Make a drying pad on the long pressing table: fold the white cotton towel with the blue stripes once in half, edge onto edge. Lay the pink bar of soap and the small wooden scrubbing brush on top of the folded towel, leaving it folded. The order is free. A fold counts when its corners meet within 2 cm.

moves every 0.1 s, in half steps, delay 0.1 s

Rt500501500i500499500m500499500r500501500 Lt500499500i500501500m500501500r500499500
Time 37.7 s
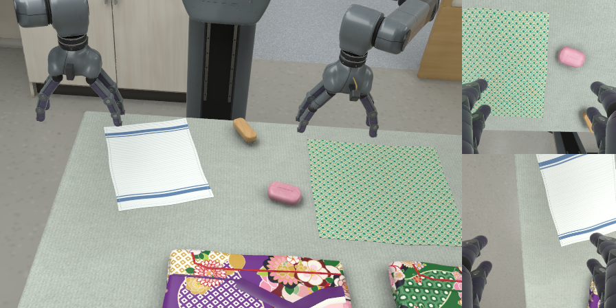C540 R427699518500600500600500499151t522413676i522587676m478587676r478413676e382648612 L579704528500600500400500501151t522588676i522412676m478412676r478588676e640653614

R505504503499490498500t500509500i500491500m500491500r500509500 L482502504500490500500t500491500i500509500m500509500r500491500
R513510510499474498500t500512500i500488500m500488500r500512500 L453508509501474502500t500488500i500512500m500512500r500488500
R515516516498466497500t500511500i500489500m500489500r500511500 L433512512502466503500t500489500i500511500m500511500r500489500
R515516516498464497500t500508499i500490499m500490499r500510499 L429512513502464503500t500492500i500511500m500511500r500489500
R517516515498462497500t500505500i500489500m500489500r500511500 L430512514502464503500t500495500i500511500m500511500r500489500
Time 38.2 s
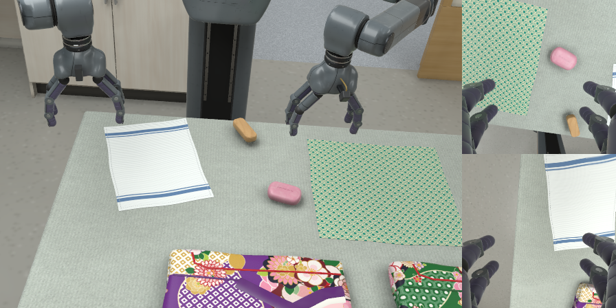C540 R430701520502600499598499519131t522425676i522575676m478575676r478425676e381649614 L569706530498600501402499481131t522575676i522425676m478425676r478575676e637654611

R520516515498462497500t500505500i500489500m500489500r500511500 L433512515502464503500t500495500i500511500m500511500r500489500
R520516515498464497500t500506500i500488500m500488500r500512500 L433512515502462506500t500494500i500511500m500511500r500489500
R518514514498464497500t500508500i500489500m500489500r500511500 L431512513502462506500t500493500i500511500m500511500r500489500
R517516515499464496500t500508500i500489500m500489500r500511500 L431512513502464503500t500492500i500511500m500511500r500489500
R515516516499464496500t500508500i500488500m500488500r500512500 L431512513502464503500t500492500i500511500m500511500r500489500e476500473
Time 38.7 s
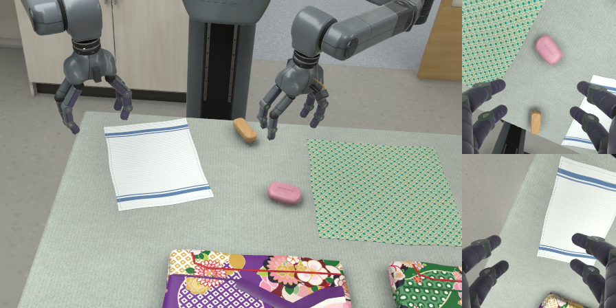C540 R435706524505600498585497552104t522435676i522558676m478558676r478442676e379651616 L550710534494600502415496447105t522566676i522441676m478441676r478559676e632656605

R517516515498462497500t500509500i500488500m500488500r500512500 L431512513502464503500t500491500i500512500m500512500r500488500e474498477
R520516515498462497500t500509500i500489500m500489500r500511500 L431512513501464504500t500491500i500512500m500512500r500488500
R518516516498464497500t500509500i500495500m500495500r500505500 L431512513501464504500t500491500i500505500m500505500r500495500
R517516515496464495500t500509500i500496500m500496500r500504500 L431512513504464505500t500491500i500504500m500504500r500495500
R517516515496464495500t500506500i500499500m500499500r500501500 L431512513504462505500t500489500i500502500m500502500r500498500
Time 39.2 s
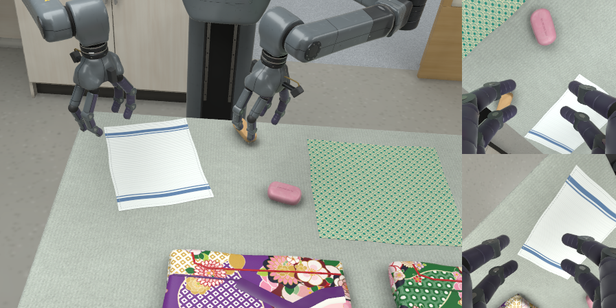C540 R440710528509600498561496579077t522448676i522544676m478544676r478456676e377653618 L530713537491600502438496421077t522552676i522456676m478456676r478545676e624656597

R517516515499464496500t500508499i500484497m500484497r500516497 L431512513501462504500t500497500i500509499m500509499r500491499
R518516514499464496500t500503500i500499500m500499500r500501500 L433512515501464504500t500486498i500525495m500525495r500475495
R520514515498462497500t500507499i500492499m500492499r500508499 L433512515502464503500t500496499i500505499m500505499r500495499
R520516515498462497500t500502500i500507501m500507501r500493501 L431512513502464503500t500498500i500493501m500493501r500507501
R517516515498464497500e498500501 L431512513501464504500
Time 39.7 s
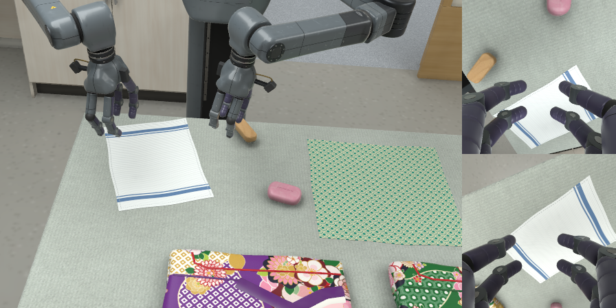C540 R446715533513599500526496597059t522459675i522537675m478537675r478463675e376656619 L509717541487599500473497404054t522540675i522467675m478467675r478533675e612659589

R517516515498464497500 L431512513501462504500
R518514514498464497500 L431512513502462503500
R520516515498464497500 L431512513504464505500
R518516514498464497500 L431512513502464506500
R517516515498464497500 L433512515501464504500
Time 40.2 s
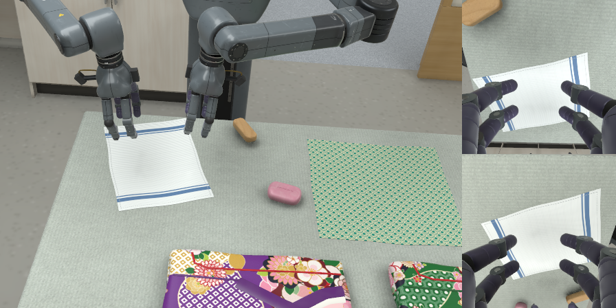C540 R450719536515599503494498600065t522458675i522542676m478542676r478458676e376656619 L492720544485599498506499400065t522542676i522458676m478458676r478542676e602659584

R518514514498462497500 L433512515501464504500
R514510512498472497500 L450508511500472503500
L478504504e486494495
Le496492498
R500500500e498496501
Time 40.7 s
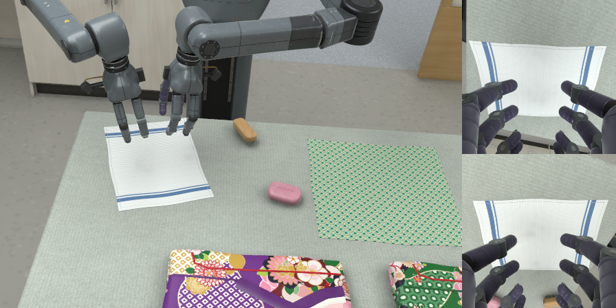C540 R453722539517599504472500596065t522458675i522542676m478542676r478458676e377658619 L479722547484599495528499404065t522542676i522458676m478458676r478542676e592660581

R500500500 L501498502501500502500
hold
hold
R501528502 L501528502500502500500
R504572505500502500500 L504572502
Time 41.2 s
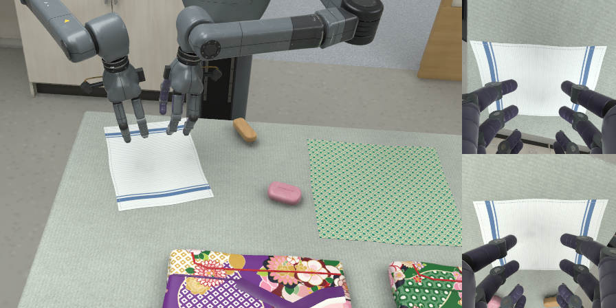C540 R453723539517599504472501596065t522458675i522542676m478542676r478458676e377658619 L479723547483598495528500404065t522542676i522458676m478458676r478542676e592660581

R504598505 L506598501500502500500
R502598503500502500500 L506598501500502500500
R502580503 L504580502500502500500
R502556503 L500556503
R501536502 L500536503
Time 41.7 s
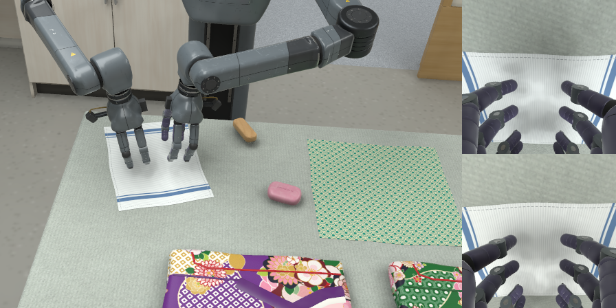C540 R454746540516599505473500596065t522458675i522542676m478542676r478458676e377664618 L481746547484599496526500404065t522542676i522458676m478458676r478542676e592669582

R501524502 L501526502
R500516500 L502514499
L500506500
hold
hold
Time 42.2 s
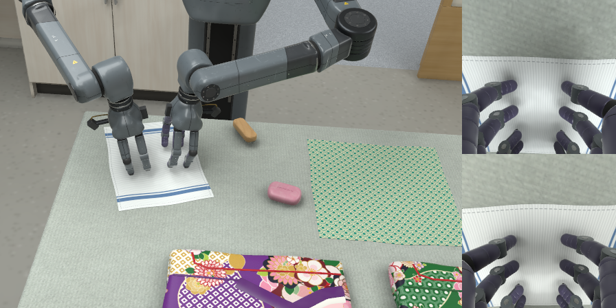C540 R454751540516599505473500596065t522458675i522542675m478542676r478458676e378666618 L481750547483599496526500404065t522542676i522458676m478458676r478542676e592672582

hold
R498504501i500500501
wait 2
Ri500501501
hold
Ri500502501 Lt500501500
Rt500504500i500496500m500496500r500504500 Lt500496500i500504501m500504500r500496500
Ri500495500m500495500r500505500 Lt500495500i500505500m500505500r500495500
Rt500504500 Lm500505500r500495500
Rt500504500m500495500r500505500 Lt500495500i500505500m500505500r500495500
Rt500504500i500495500m500495500r500505500 Lt500495500i500505500m500505500r500495500
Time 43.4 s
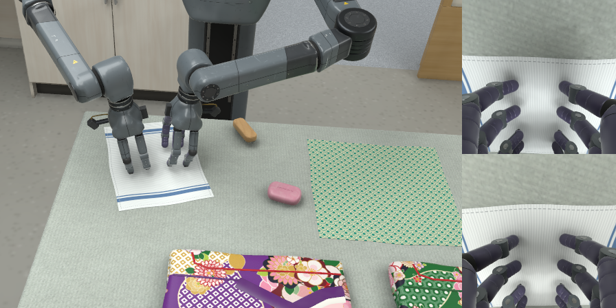C540 R454751540516599505473500596059t522462676i522540676m478538676r478462676e378666618 L480750548483599496526500404059t522538676i522460676m478462676r478538676e592672582

Rt500504500m500495500r500505500 Lt500495500i500505500m500505500r500495500
Rt500504500i500500501m500495500r500505500 Lt500495500i500505500m500505500r500495500
Rt500504500i500501500m500495500r500505500 Lt500495500i500505500m500505500r500495500
Rt500504500m500495500r500505500 Lt500495500i500505500m500505500r500495500
Rt500504500m500495500r500505500 Lt500494500i500505500m500505500r500495500
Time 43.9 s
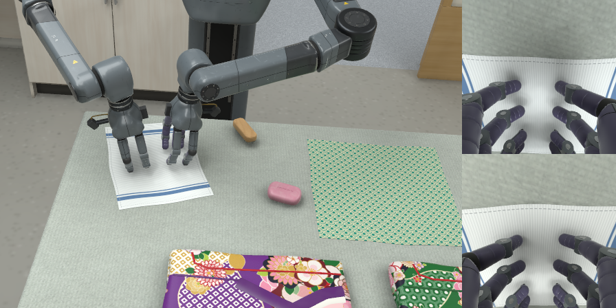C540 R454751540516599505473500596052t522468676i522540676m478531676r478469676e378666618 L480750548483599496526500404048t522532676i522464676m478469676r478531676e592672582

Rt500504500m500495500r500505500 Lt500494500i500505500m500505500r500495500
Rt500504500m500495500r500505500 Lt500494500i500505500m500505500r500495500
Rt500504500m500495500r500505500 Lt500494500i500505500m500505500r500495500
Rt500504500m500495500r500505500 Lt500494500i500505500m500505500r500495500
Rt500504500m500496500r500504500 Lt500494500i500505500m500505500r500495500
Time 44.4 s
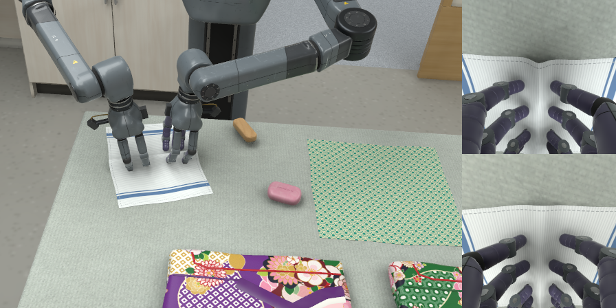C540 R454751540516599505473500596047t522474676i522540675m478523676r478477676e378666618 L481750547484599495526500404036t522525676i522469676m478476676r478524676e592672582

Rt500504500m500495500r500504500 Lt500494500i500505500m500505500r500495500
Rt500504500m500495500r500505500 Lt500494500i500505500m500505500r500495500
Rt500504500 Lt500494500i500505500m500505500r500495500
Rt500504500m500495500r500505500 Lt500494499i500505500m500505500r500495500
Rt500504500m500495500r500505500 Lt500493499i500505500m500505500r500495500
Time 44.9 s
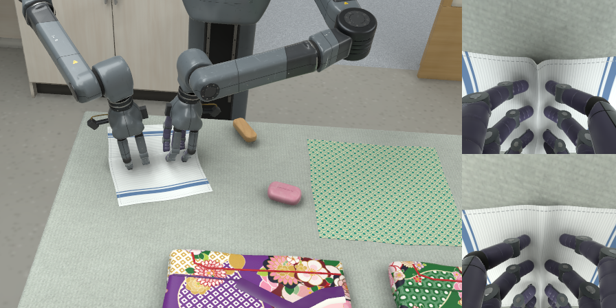C540 R454751540516599504473500596041t522480676i522540675m478517676r478483676e378666618 L481750547484599495526500404021t522516676i522476676m478484676r478516676e592672582

Rt500504500 Lt500494500i500505500m500506500r500495500
Rt500504500m500495500r500505500 Lt500495500i500505500m500506500r500494500
Rt500504500m500495500r500505500 Lt500495500i500505500m500506500r500494500
Rt500504500m500495500r500505500 Lt500494500i500505500m500506500r500494500
Rt500504501m500494500r500506500 Lt500495500i500505500m500507499r500493499
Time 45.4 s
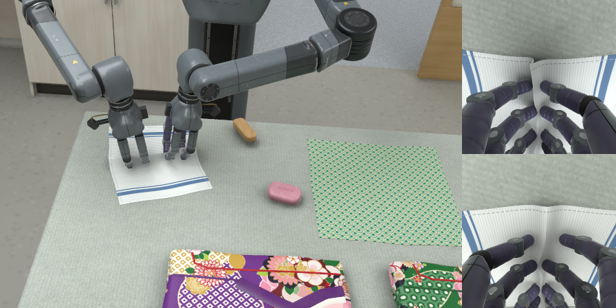C540 R455751540516599504473500596036t522485676i522540675m478513677r478488676e378666618 L480750547483599496526500404008t522509676i522482676m478490677r478510677e591672582

Rt500504500m500493499r500506499 Lt500495500i500505500m500508499r500492499
Rt500505500m500492499r500507499 Lt500495500i500505500m500503499r500496499
Rt500506500m500497499r500503499 Li500506500m500503498
Rt500505500m500497498 Li500507499
Rt500505500 Lt500492496i500510496m500513494r500487494
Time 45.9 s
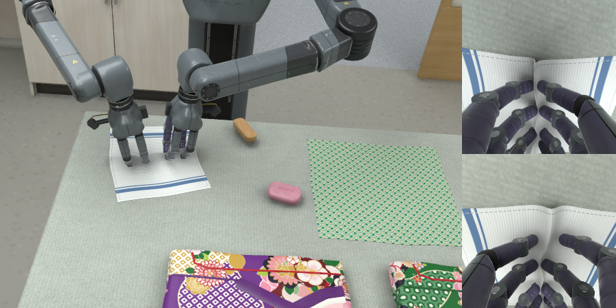C540 R455750540517599504473501596029t522491676i522539675m478512678r478489678e378666618 L480750547483598495526500404001t522505677i522485677m478489678r478509678e592672582

Rt500506500 Lt500479489i500528486m500531484r500470484
Rt500506497i500491499m500487495r500512495 Lt500468480i500543473m500546470r500455470
Rt500518490i500471493m500468484r500530484 Lt500465476i500547468m500551464r500451464
Rt500527482i500455483m500453470r500545470 L501506502
Rt500525482i500458481m500450465r500549465 Li500546469
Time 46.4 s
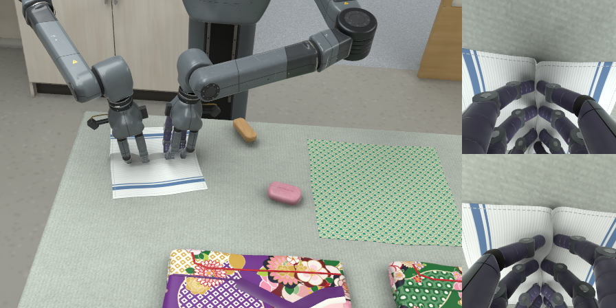C540 R455750540517598504473501596001t522505671i522525673m478510677r478491676e378666618 L480750547483598495526500403000t522504676i522487676m478490677r478508677e592672582

Rt500521485i500465483
R499504498r500549466 L500504500
R497490500i500465484 L500488500
R498472501 L500472500
R500460500e495482504 L500460500t500468480i500544473m500547468r500454468
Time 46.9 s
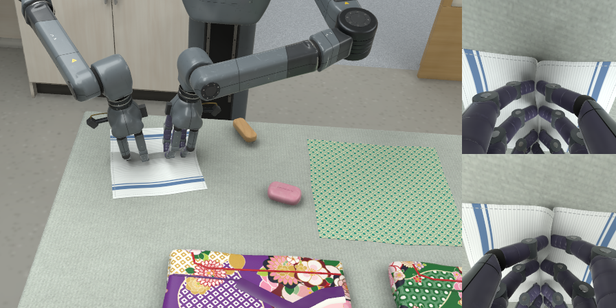C540 R454749540517598504473500596000t522505671i522524672m478510677r478491676e378666618 L480748547483598495526500404000t522504676i522487676m478490677r478508677e592671582

R501460502t500517490i500472489m500456473r500543473e497484502 L501460502t500473484i500536479m500541475r500461475
R501476502t500511494i500480493m500463480r500536480e498492501 L501474502t500479488i500529485m500533482r500468482
R500494500t500506497i500489497m500471486r500528486e498496501 Lt500483491i500524489m500528486r500473486
Rr500528487
Rm500472486
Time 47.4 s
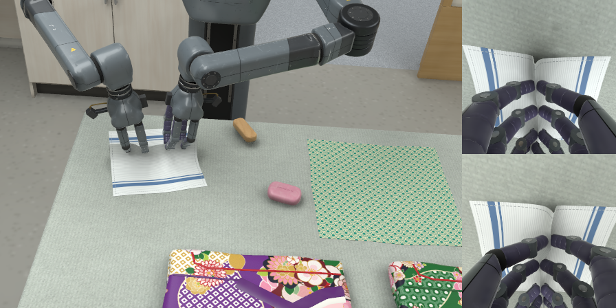C540 R454742540517599504473500596000t522505671i522524673m478510677r478491677e377663619 L481742547483598496526500404000t522504677i522486676m478490677r478509677e592668582

Rr500528486
Rt500507497m500471486r500528486
hold
hold
Rt500507496i500488496r500529485
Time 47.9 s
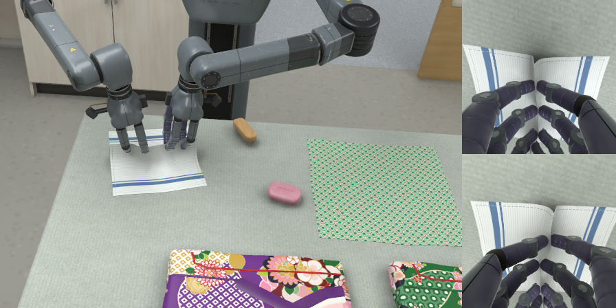C540 R454742540517599504473500596000t522505672i522525674m478510678r478491677e377663619 L481742547483598496526500404000t522504677i522486676m478490677r478509677e592668582

Ri500487496m500470485
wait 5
R500494500 L501496502
R500474500 L501474502
R500452500 L500450500
R500442503 L500440500
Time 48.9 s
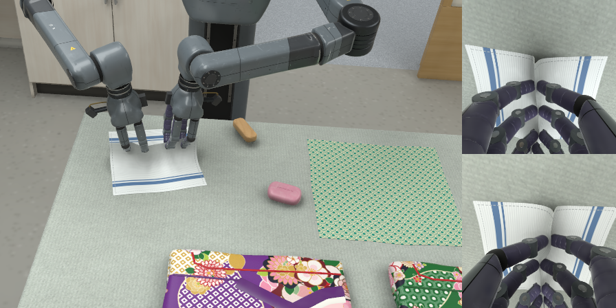C540 R454740540517599504473500596000t522505672i522525674m478510678r478491677e377662619 L481740547483598496526500404000t522504677i522486676m478490677r478508677e593668582

R499440506 L501442504
R497442510 L499442508
R495444514 L497444515
R495446519t500509495i500485494m500468483r500532483 L493448523
R492450529t500507496i500487496m500470485r500529485 L492450529
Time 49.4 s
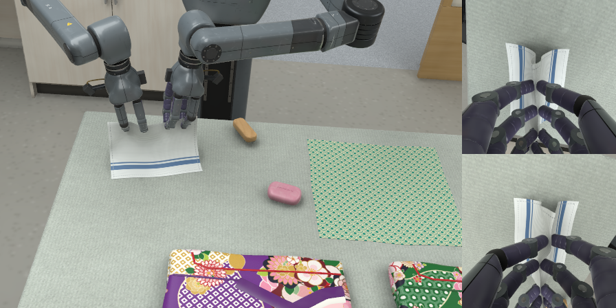C540 R454722542517599504473501596000t522505672i522525674m478510678r478491677e375658622 L480722550483598495526500404000t522504677i522486676m478490677r478508677e593660581

R490454536t500510494i500482494m500466482r500534482 L492452535
R490456536t500513492i500478491m500461478r500538478 L490456536
R492460535t500516490i500473489m500457474r500542474e491496512 L492460535e496476498
R493466531t500519487i500469485m500453469r500546469 L493466531
R493476523t500522485i500464483m500450465r500550465e490486520 L496474524e496490501
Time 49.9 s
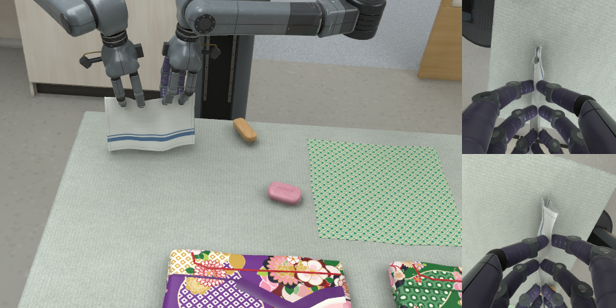C540 R451711551516599504473501596000t522506672i522524674m478510678r478491678e371656628 L478711558483598495526500404000t522504677i522486676m478490677r478508677e593655581

R495482517i500465484m500450466r500549466 L495484517e500492500
R498490507i500465483m500450465r500550465 L497492510
Rt500523484i500463482m500448463r500552463
Rt500519488i500469486m500454470r500546470
Rt500513492i500477492m500461478r500539478
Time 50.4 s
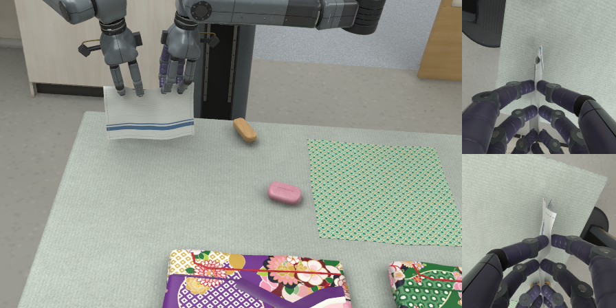C540 R450707555517599504473500596000t522506672i522524673m478510678r478491677e370655631 L477707562483598495526500404000t522504677i522486676m478490677r478508677e592653581

Rt500508496i500486496m500469484r500531485
Rt500507496i500487496m500470485r500530485
Rt500508496
Ri500486495m500469484
hold
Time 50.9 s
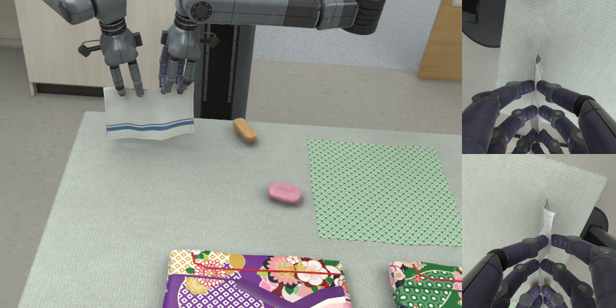C540 R450707555517599504473500596000t522506672i522525674m478510678r478491678e370655631 L477707562483598496526500404000t522504677i522486676m478490677r478508677e592653581

hold
hold
hold
hold
hold
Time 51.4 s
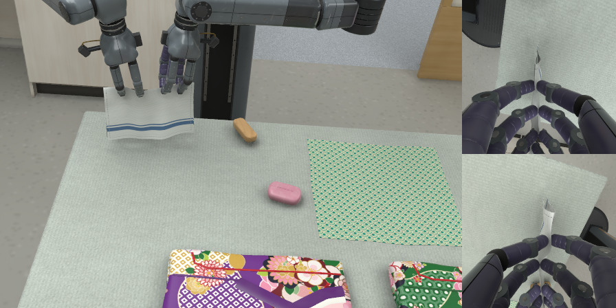C540 R450707555517599504473500596000t522506672i522525674m478510678r478491678e370655631 L477707562483598496526500404000t522504677i522486676m478490677r478508677e592653581

hold
hold
hold
hold
hold
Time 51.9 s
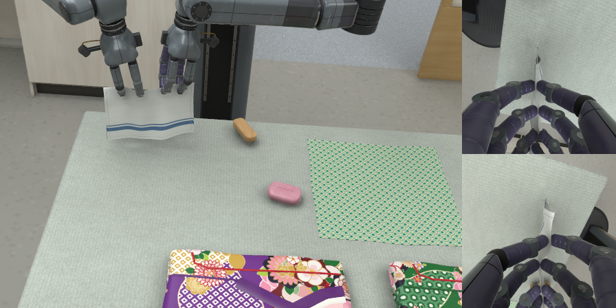C540 R450707555517599504473500596000t522506672i522525674m478510678r478491678e370655631 L477707562483598496526500404000t522504677i522486676m478490677r478508677e592653581

hold
hold
hold
hold
hold
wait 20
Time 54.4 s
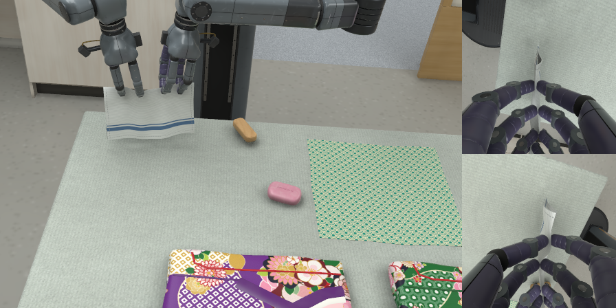C540 R450707555517599504473500596000t522506672i522525674m478510678r478492678e370655631 L477707562483598496526500404000t522504677i522486676m478490678r478508677e592653581

hold
hold
hold
hold
hold
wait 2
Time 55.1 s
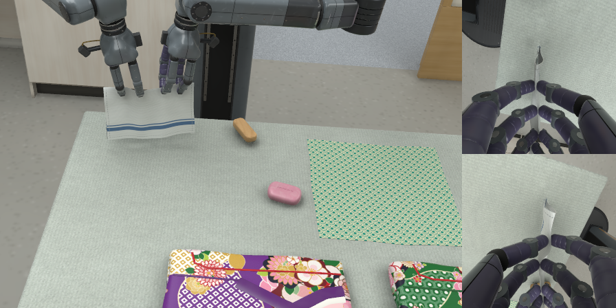C540 R450707555517599504473500596000t522506672i522525674m478510678r478492678e370655631 L477707562483598496526500404000t522504677i522486676m478490678r478508677e592653581

hold
hold
hold
hold
hold
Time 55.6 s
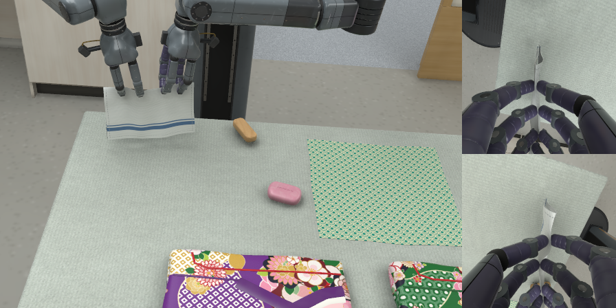C540 R450707555517599504473500596000t522506672i522525674m478510678r478492678e370655631 L477707562483598496526500404000t522504677i522486676m478490678r478508677e592653581

hold
hold
hold
hold
hold
hold
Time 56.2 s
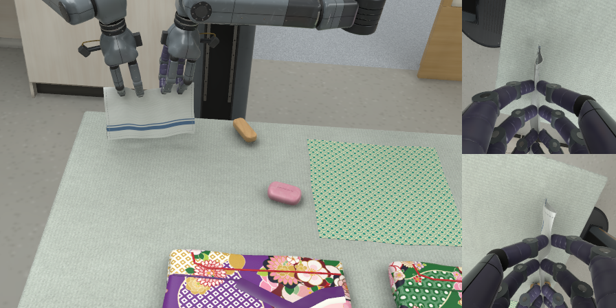C540 R450707555517599504473500596000t522506672i522525674m478510678r478492678e370655631 L477707562483598496526500404000t522504677i522486676m478490678r478508677e592653581

hold
hold
R507520479 L506520478
R512542457 L512542457
R515552448e519506460 L516552446t501480490i500527487m500531484r500471484
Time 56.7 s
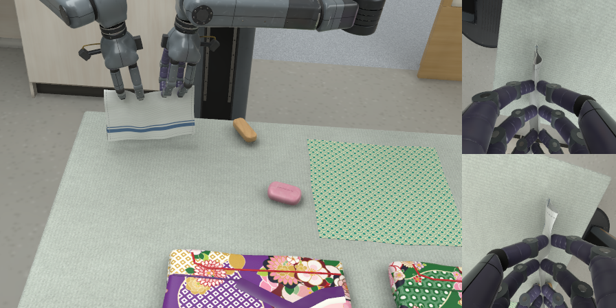C540 R451710552517599504473500596000t522506672i522525674m478510678r478492678e371655630 L477710559483599495526500404000t522504677i522486676m478490678r478508677e592654581

R514552446t500511493i500481493m500464481r500534481e520504461 L515550445t501477487i500531484m500536480r500466481
R513548449t500514491i500476491m500460477r500539477 L515548448t501474485i500535480m500540476r500462477
R513546452t500517489i500472488m500456473r500543473 L515548450t501471482i500539477m500544472r500458473
R513546449t500520486i500467485m500452468r500547468 L515546450t501468480i500543473m500547468r500455469
R515550448t500522484i500463482m500449464r500550464 L515548448t501466477i500546469m500551464r500452465
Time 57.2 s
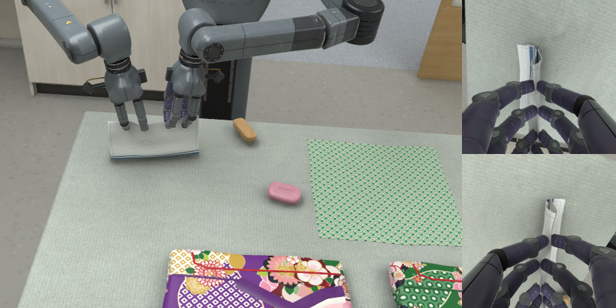C540 R455724537517598505473499596000t522506672i522525674m478510678r478491678e377658618 L481724545483599496526501403000t522504676i522486676m478490678r478508677e593660581

R515548448t500523483i500461481m500447462r500552462 L515548448
R515546448 L515546448
R514544446 L515544448
R514544446 L514542446
R515542445 L516540442
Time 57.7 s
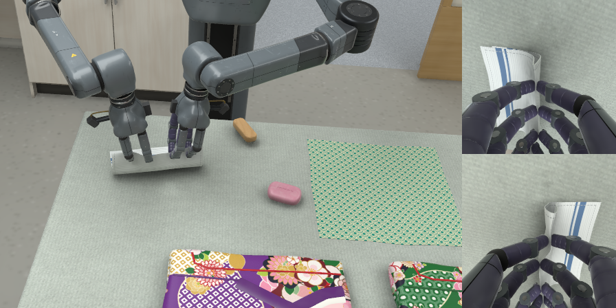C540 R459738521517598505473499596000t522506672i522524674m478510678r478491678e389664605 L486738528483599496526501403000t522503676i522487676m478490677r478508677e590667581

R517538441 L517538441
R516534442 L516534442
R515528445 L515528445
R513522455 L511522456
R508514468 L508514468
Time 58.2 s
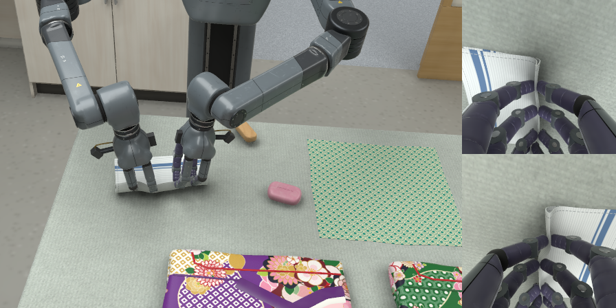C540 R463746507517598505473499596000t522506672i522524674m478510678r478491678e399667596 L490746514483599496526501403000t522503676i522487676m478490677r478508677e585670580

R503506485t500521485i500465483m500449465r500549465 L505506483t500469480i500543473m500548467r500454468
Rt500516489i500473488m500456473r500543473 Lt500474484i500536479m500541474r500461475
Rt500511493i500481493m500464480r500535480 Lt500479489i500529486m500534482r500469483
Rt500508496i500486496m500469485r500530485 Lt501483491i500524489m500529486r500474486
Rt500508496
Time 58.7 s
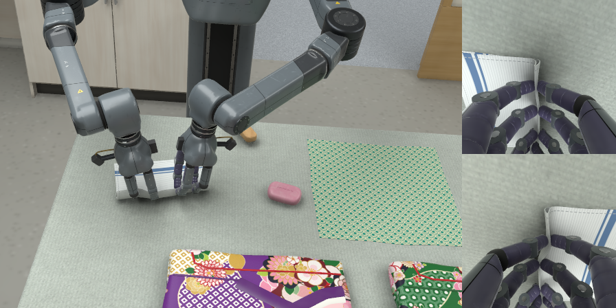C540 R464748504517599505473500596000t522505672i522524674m478510678r478491678e403668593 L490748511483599496526500404000t522504676i522486676m478490678r478508677e584671580

R502500499500502500500i500486495m500469484
Rr500530484
hold
Rt500505497i500487496m500473486r500526486 Lt500486492i500521490m500525487r500477488
Rt500491501i500492499m500489493r500510493 Lt500500496i500509495m500510493r500493494
Rt500475503i500498501m500508497r500491497 Lt500515499i500494499m500492497r500510498
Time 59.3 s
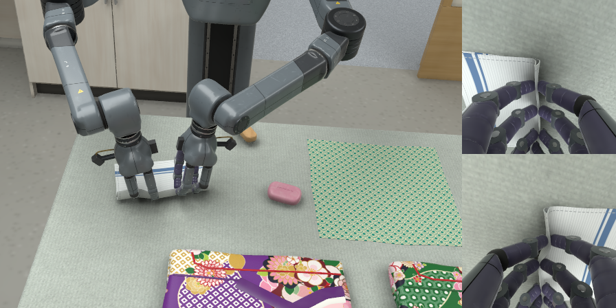C540 R464748504517599504474500597000t522505673i522525674m478510678r478491678e403668593 L490748511483599496526500404000t522505676i522486676m478489678r478508677e584671580

Rt500472503i500502502m500515498r500484498 Lt500520500i500488500m500485499r500517499
Rt500477502m500518499r500482499 Lt500520501i500485501m500483500r500519500
Rt500490500m500512500r500487500 Lt500510500i500491501m500488501r500512501
Rt500497500i500501500r500495500 Lt500502500m500496500r500504500
Rm500500501
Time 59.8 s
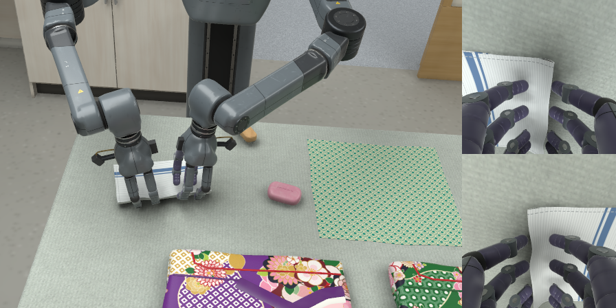C540 R464748504517599504474500597031t522475675i522525676m478526676r478474675e403668593 L490748511483599496526500404033t522527676i522474676m478474676r478526676e584671580

R505500486r500501501 L505500486m500501500
R510500461m500499500 L510500461i500501500m500502500r500499500
R514492446 L514492446m500501500
R515482445 L515480445
R512464460 L510464461
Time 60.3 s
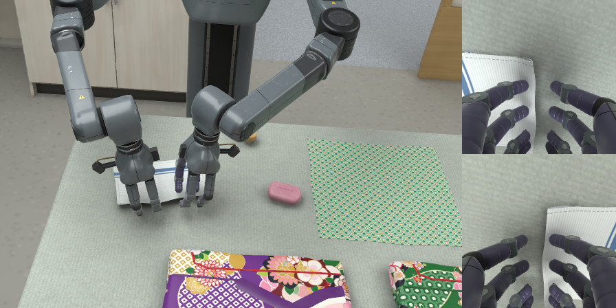C540 R466747495517598505474500597031t522475676i522525676m478525676r478475676e411669589 L493747502483599496526501403031t522525676i522475676m478475676r478525676e580671579

R506446482 L506446482
R502434496 L502436496
R499434498 L502434499
R500436497 L500436497
R502438496 L499438496
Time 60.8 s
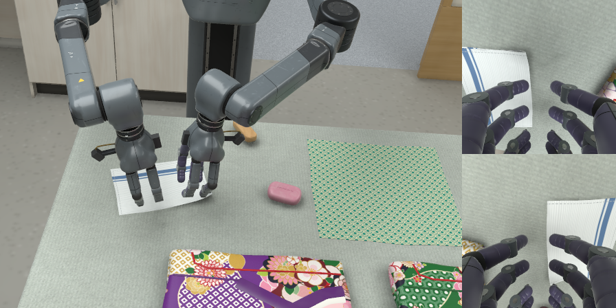C540 R467731491517599504474500597031t522475676i522525676m478525676r478475676e416663586 L494731498483598495526500404031t522525676i522475676m478475676r478525676e578665578

R502452499 L500452497
R501476502 L500476500
hold
hold
hold
